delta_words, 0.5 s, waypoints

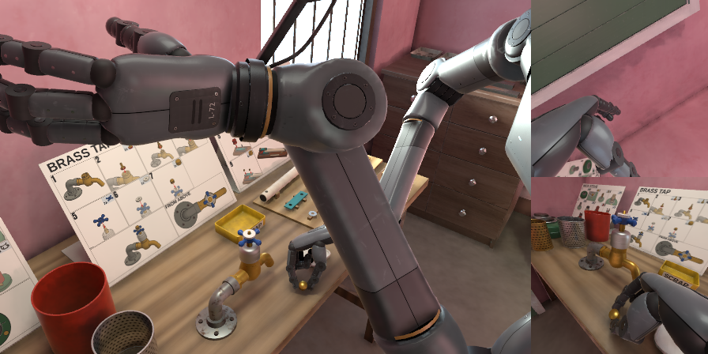R 84 697 646, -10 89 -44, -94 6 33, 4, tips 16 31 123, 25 59 125, 6 45 64, -14 43 57. L -157 96 331, -86 -17 49, 49 2 87, 96, tips 17 13 122, 29 -106 123, 6 -107 125, -18 -107 121. Base. Camera 721, 0 55 84, 100 0 0

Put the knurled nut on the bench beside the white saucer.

R right 1 down 3 tipnear 4 close 4t502503499i500496499m500500501r500500501 L right 0 B500500500
